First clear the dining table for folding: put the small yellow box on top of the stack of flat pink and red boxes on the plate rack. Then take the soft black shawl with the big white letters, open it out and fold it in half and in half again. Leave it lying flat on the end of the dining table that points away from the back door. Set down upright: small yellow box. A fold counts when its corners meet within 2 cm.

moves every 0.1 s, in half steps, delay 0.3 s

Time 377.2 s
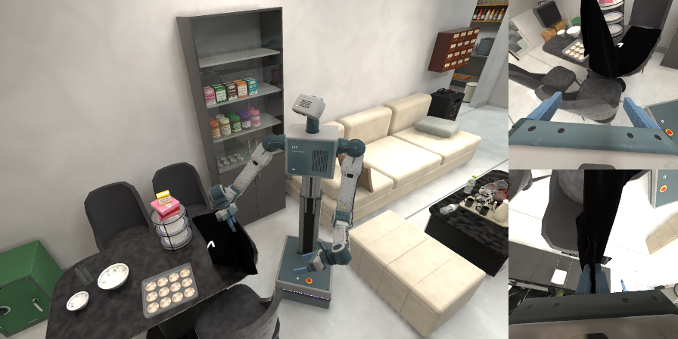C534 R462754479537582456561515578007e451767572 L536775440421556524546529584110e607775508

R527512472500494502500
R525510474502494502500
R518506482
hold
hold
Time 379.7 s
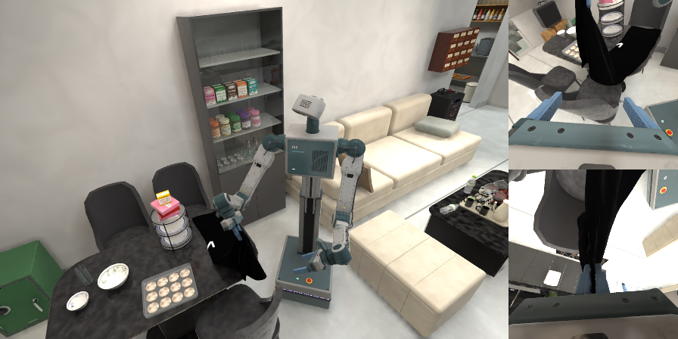C534 R468759469538583459556514581007e463771560 L536775440421556524546529584110e607775508

hold
hold
hold
hold
hold
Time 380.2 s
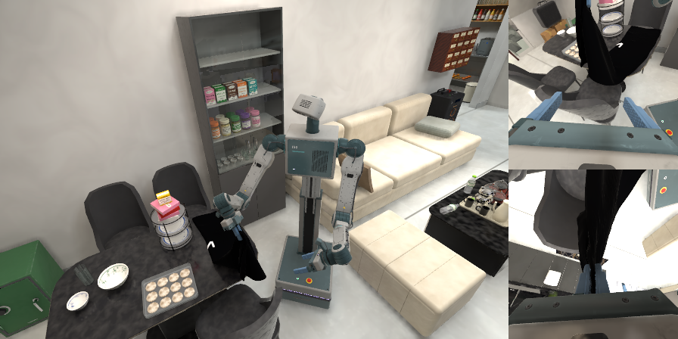C534 R468759469538583459556514581007e463771560 L536775440421556524546529584110e607775508

hold
hold
hold
hold
hold
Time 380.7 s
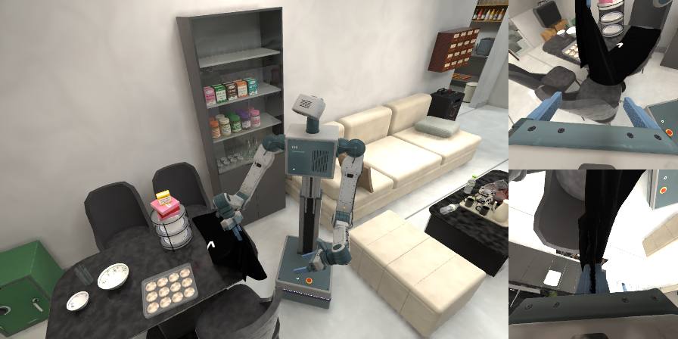C534 R468759469538583459556514581007e463771560 L536775440421556524546529584110e607775508

hold
hold
hold
hold
hold
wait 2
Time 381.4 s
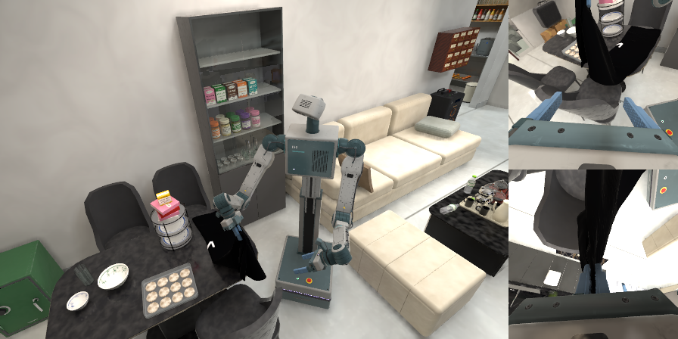C534 R468759469538583459556514581007e463771560 L536775440421556524546529584110e607775508

hold
hold
hold
hold
hold
hold
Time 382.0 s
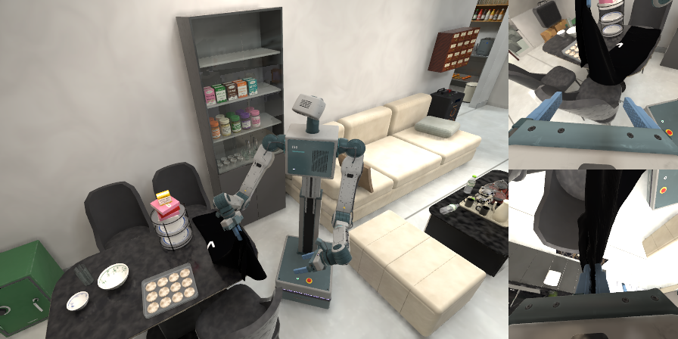C534 R468759469538583459556514581007e463771560 L536775440421556524546529584110e607775508

hold
hold
hold
hold
hold
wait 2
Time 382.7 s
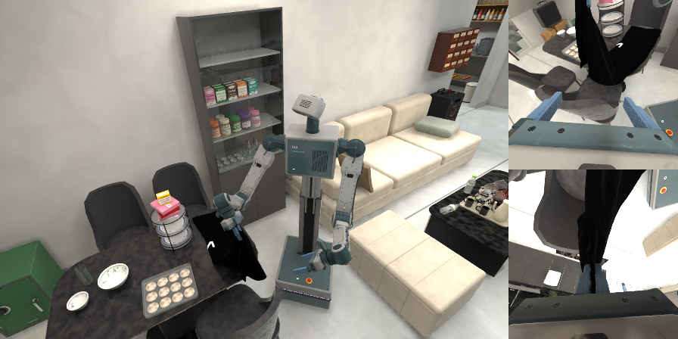C534 R468759469538583459556514581007e463771560 L536775440421556524546529584110e607775508

hold
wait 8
R508498492500496500500
R515502482
R519504473498496500500
R518504469
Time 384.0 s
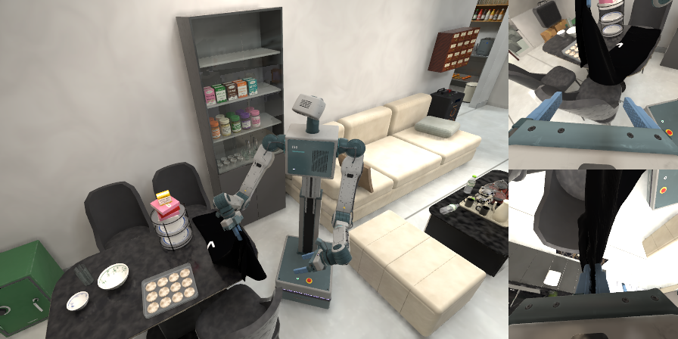C534 R468759469538583459556514581007e463771560 L536775440421556524546529584110e607775508

R520504469
R518504471500496502500
R519504473
R519504473
R520502471498498500500
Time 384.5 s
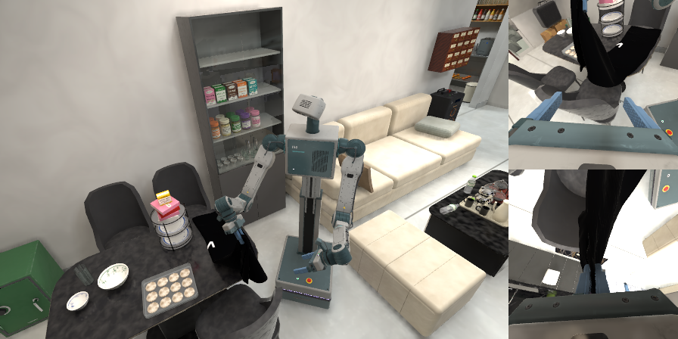C534 R471760464539583459555515582007e468771555 L536775440421556524546529584110e607775508

R520504471498496500500
R518504471
R518504471
R518504471498498500500
R517502474
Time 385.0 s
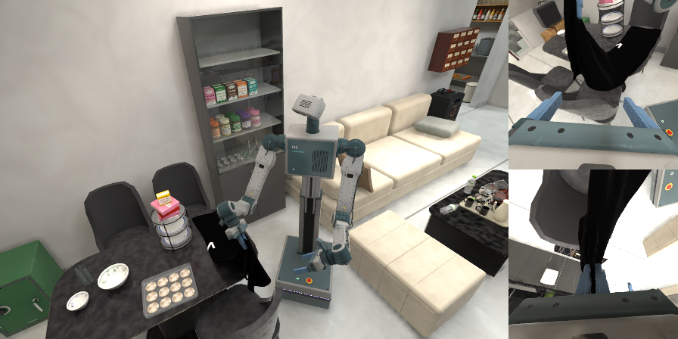C534 R475762458539583460554515583007e474771548 L536775440421556524546529584110e607775508

R513502483
R508498492500498500500
hold
hold
hold
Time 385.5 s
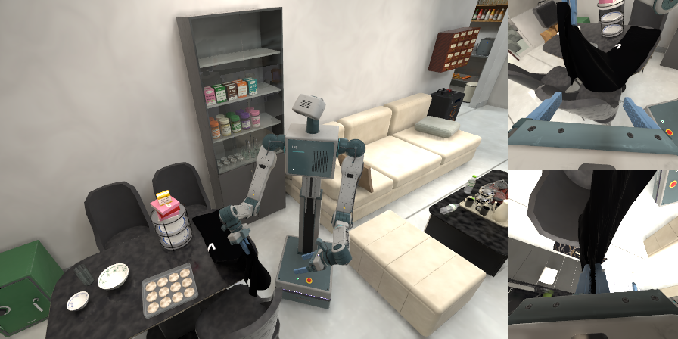C534 R478764451539583460552515584007e479770544 L536775440421556524546529584110e607775508

hold
hold
hold
hold
hold
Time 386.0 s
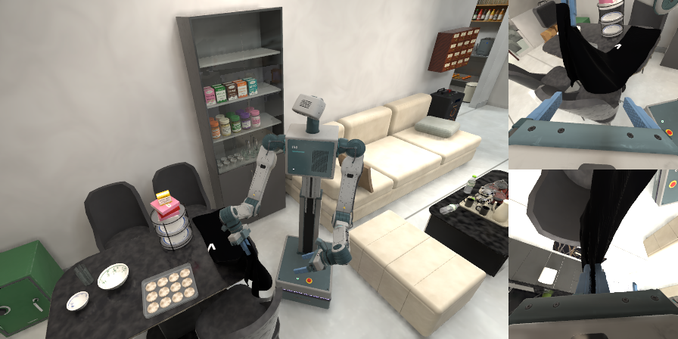C534 R479764451540583461552515584007e480770543 L536775440421556524546529584110e607775508

hold
hold
hold
hold
hold
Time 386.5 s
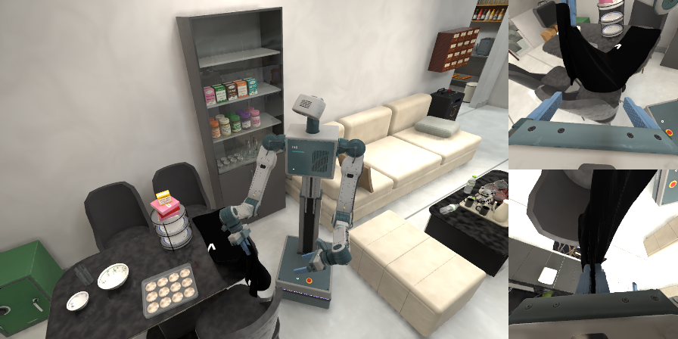C534 R479764451540583461552515584007e480770543 L536775440421556524546529584110e607775508

hold
hold
hold
hold
hold
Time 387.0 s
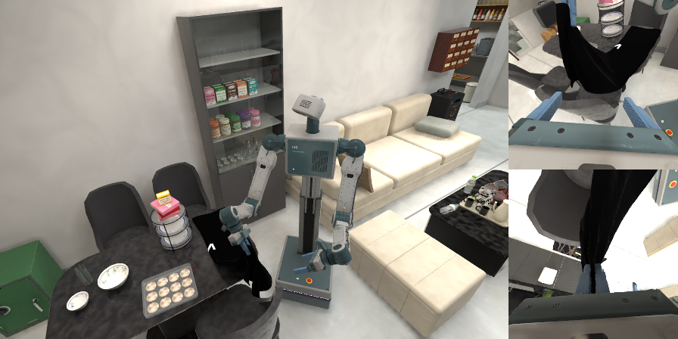C534 R479764451540583461552515584007e480770543 L536775440421556524546529584110e607775508

hold
hold
hold
hold
hold
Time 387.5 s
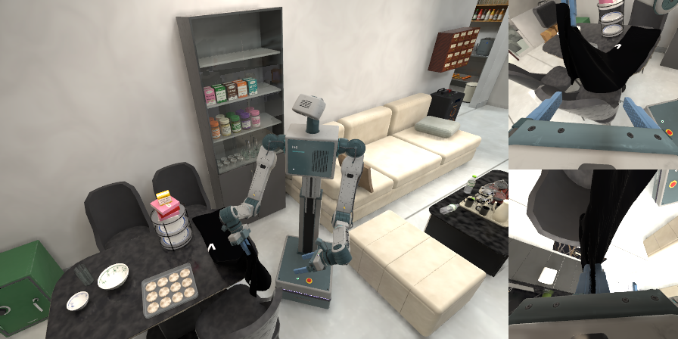C534 R479764451540583461552515584007e480770543 L536775440421556524546529584110e607775508

R507498496
R512500489500498502500
R517502482500496502500
R520504479
R520504479
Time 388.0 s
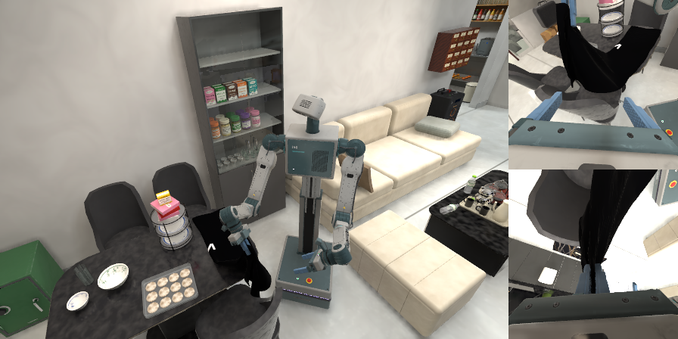C534 R479764450540583461552515584007e480770543 L536775440421556524546529584110e607775508

R518504482
R519502484500496500500
R517504484
R518502482500496502500
R518504482
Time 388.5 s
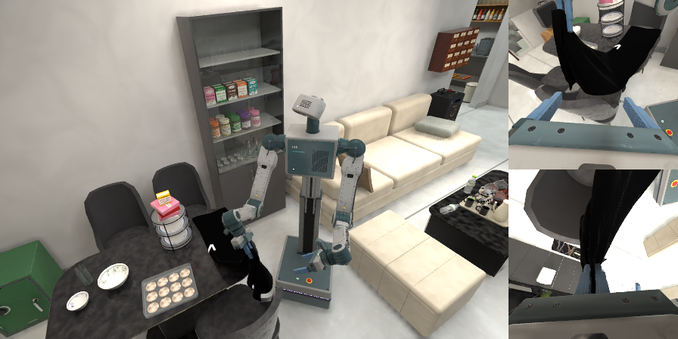C534 R482765446540583462551515585007e484769539 L536775440421556524546529584110e607775508

R520502481
R517502482
R514500489500498500500
hold
hold
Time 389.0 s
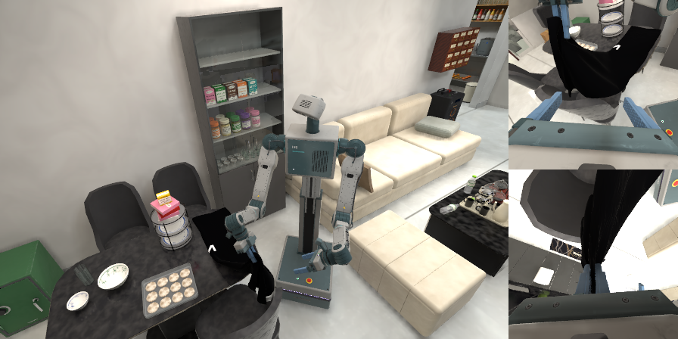C534 R486767441540584463549515586007e488768536 L536775440421556524546529584110e607775508

R500496502
hold
hold
hold
hold
hold
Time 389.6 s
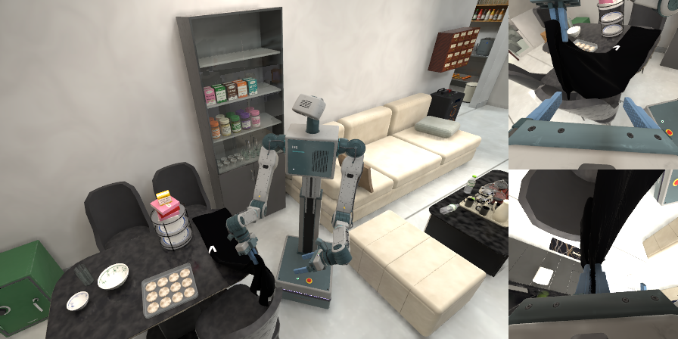C534 R487767440540584463549515586007e490767534 L536775440421556524546529584110e607775508

hold
hold
hold
hold
hold
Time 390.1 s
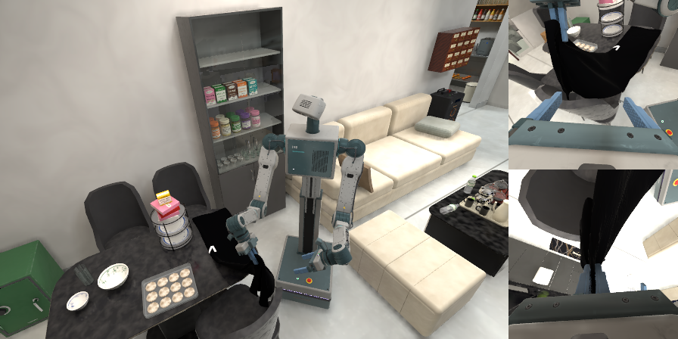C534 R487767440540584463549515586007e490767534 L536775440421556524546529584110e607775508

hold
hold
hold
hold
hold
hold
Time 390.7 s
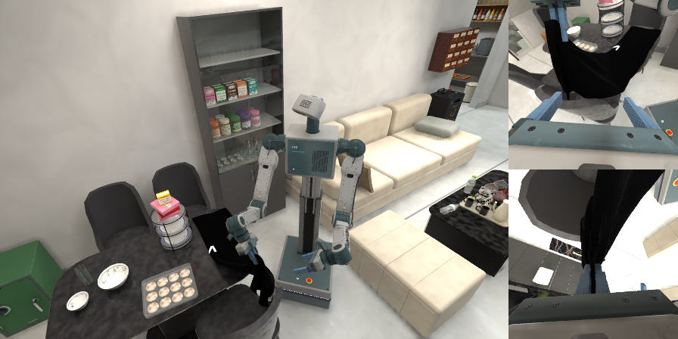C534 R487767440540584463549515586007e490767534 L536775440421556524546529584110e607775508

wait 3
R506492499498498498500
R509486496
R513482493495496497500
R515482493495496497500
R515482493495496495500
R515482493495496495500
R512480491
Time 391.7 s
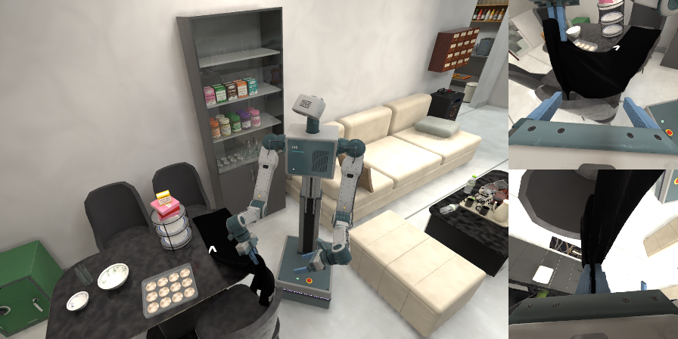C534 R488766439541583462548515586007e490767534 L536775440421556524546529584110e607775508

R512482491495498495500
R514480491495498495500
R515484493495496495500
R511486495
hold
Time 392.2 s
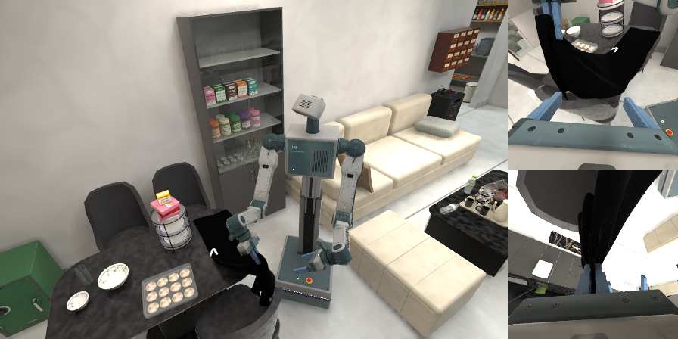C534 R491763437544581461547516587007e490765532 L536775440421556524546529584110e607775508

hold
hold
hold
hold
hold
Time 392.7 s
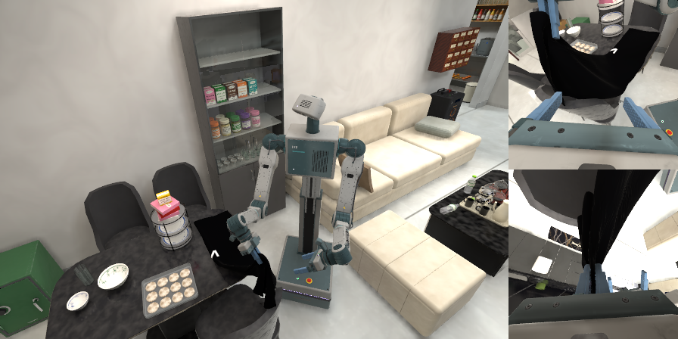C534 R492761435547579460546517587007e491765531 L536775440421556524546529584110e607775508

hold
hold
hold
hold
hold
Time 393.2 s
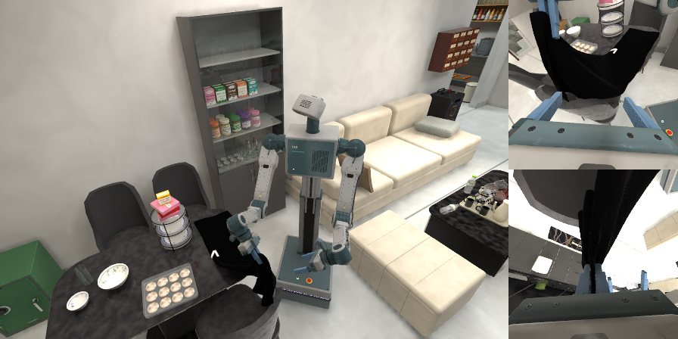C534 R492761435547579460546517587007e491765531 L536775440421556524546529584110e607775508

hold
hold
hold
hold
hold
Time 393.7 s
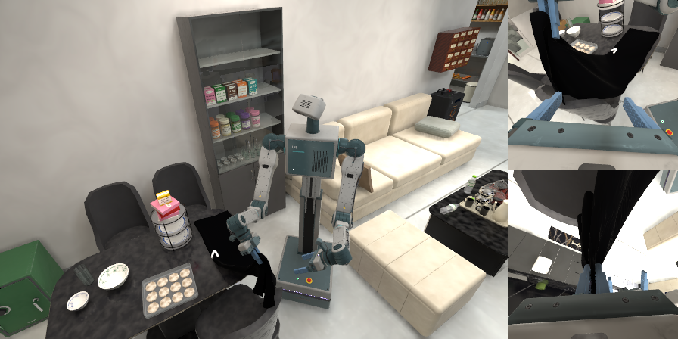C534 R492761435547579460546517587007e491765531 L536775440421556524546529584110e607775508

hold
hold
hold
hold
hold
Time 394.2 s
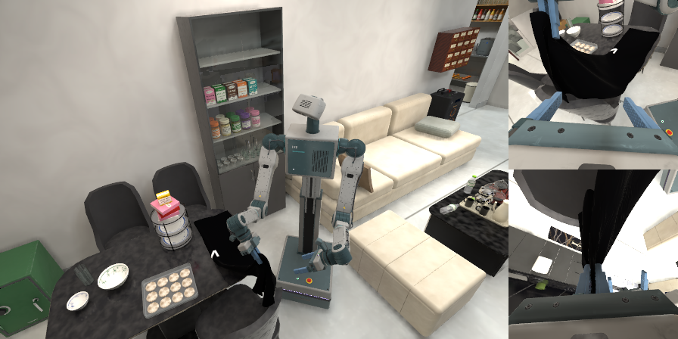C534 R492761435547579460546517587007e491765531 L536775440421556524546529584110e607775508

R482490522500504500500
R464486543502506498500
R451482558502508498500
R449482565502508498500
R451480564502508498500
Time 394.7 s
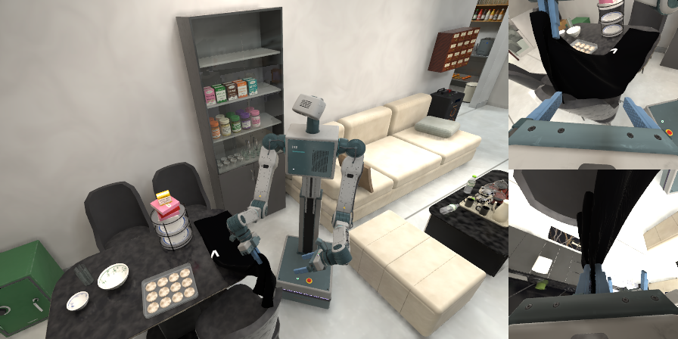C534 R492761436546579459547517587007e490765532 L536775440421556524546529584110e607775508

R455480565502508498500
R456478563502508500500
R457478565502506502500
R457476565502506502500
R457476565503506503500
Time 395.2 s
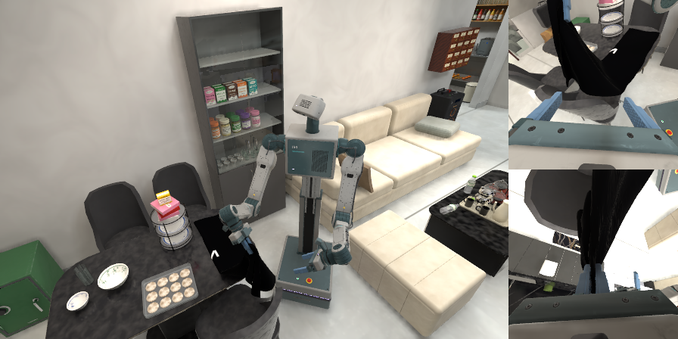C534 R481758449545579457553515583007e479768542 L536775440421556524546529584110e607775508

R457476565503508503500
R457476565503508505500
R457476565505510505500
R457476565505510505500
R455474565508510507500
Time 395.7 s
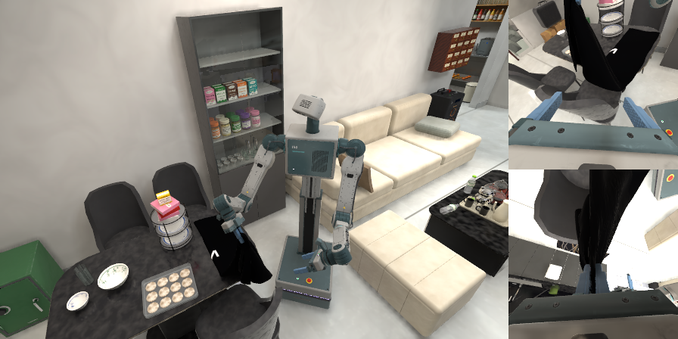C534 R471753462541580457557515581007e466768553 L536775440421556524546529584110e607775508

R453474564508512507500
R450476562508514508500
R450476560508516508500
R447474557508516508500
R444474553508518508500
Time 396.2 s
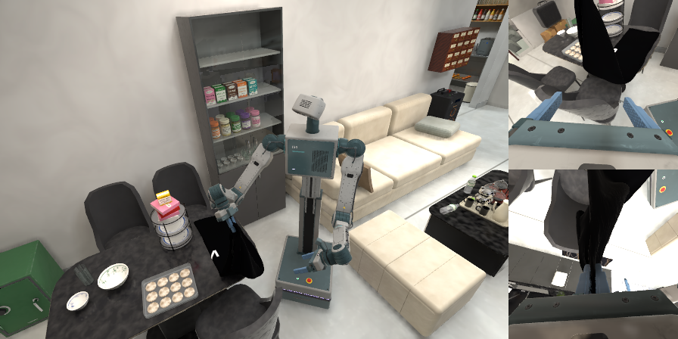C534 R460749476534584457562514577007e452764565 L536775440421556524546529584110e607775508

R439472550508518508500
R437472547510520508500
R436474545510522508500
R434478545510524508500
R435490549512524508500
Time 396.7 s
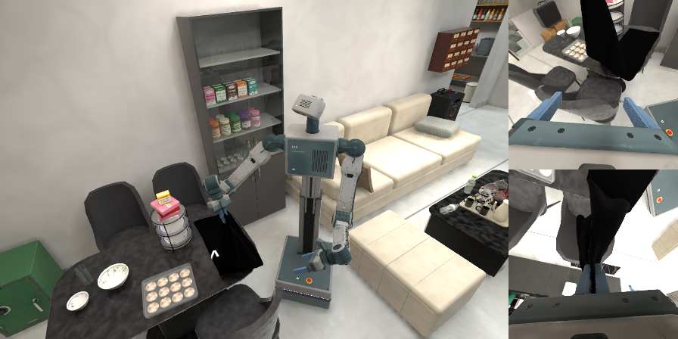C534 R449745487525588459569514571007e440756577 L536775440421556524546529584110e607775508

R437502551514524507500
R444518553517522504500
R452532552519520504500
R458546550521520504500
R464552549521518502500
